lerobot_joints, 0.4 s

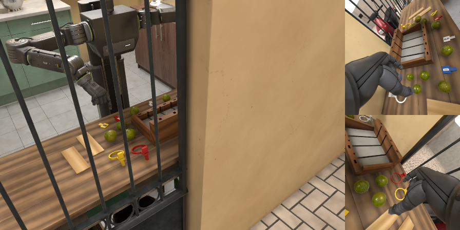R joints 107 74 -109 110 89 -49 7, 515 -297 191, 0 0 -100, 87 49 0, 49, tips 13 -3 104, 12 81 105, 5 37 62, -8 34 55, -18 33 49. L joints 99 66 -101 100 112 -55 -34, 518 256 192, -1 1 -100, -50 87 1, 36, tips 12 -6 105, 12 -72 106, 5 -36 62, -8 -34 55, -18 -33 50. Torso joints 686. Base. Camera 1519 -639 841, -67 47 -57, 59 80 -3
{"right_j1.pos": 106.9, "right_j2.pos": 74.1, "right_j3.pos": -109.2, "right_j4.pos": 109.6, "right_j5.pos": 89.5, "right_j6.pos": -48.6, "right_j7.pos": 6.6, "right_grip.pos": 61, "right_thumb_x.pos": 12.7, "right_thumb_y.pos": -3.0, "right_thumb_z.pos": 104.4, "right_index_x.pos": 12.4, "right_index_y.pos": 80.9, "right_index_z.pos": 105.3, "right_middle_x.pos": 5.4, "right_middle_y.pos": 37.0, "right_middle_z.pos": 62.3, "right_ring_x.pos": -8.4, "right_ring_y.pos": 33.7, "right_ring_z.pos": 55.1, "right_little_x.pos": -18.4, "right_little_y.pos": 33.5, "right_little_z.pos": 49.2, "left_j1.pos": 98.9, "left_j2.pos": 66.2, "left_j3.pos": -100.6, "left_j4.pos": 99.7, "left_j5.pos": 112.5, "left_j6.pos": -55.1, "left_j7.pos": -33.7, "left_grip.pos": 44, "left_thumb_x.pos": 12.2, "left_thumb_y.pos": -5.9, "left_thumb_z.pos": 104.7, "left_index_x.pos": 12.3, "left_index_y.pos": -72.2, "left_index_z.pos": 105.5, "left_middle_x.pos": 5.4, "left_middle_y.pos": -36.3, "left_middle_z.pos": 62.0, "left_ring_x.pos": -7.9, "left_ring_y.pos": -34.0, "left_ring_z.pos": 55.3, "left_little_x.pos": -18.2, "left_little_y.pos": -32.6, "left_little_z.pos": 49.5, "t1.pos": 686.0, "forward.pos": 0.0, "left.pos": 0.0, "turn_left.pos": 0.0}

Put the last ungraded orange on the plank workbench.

{"done": true}
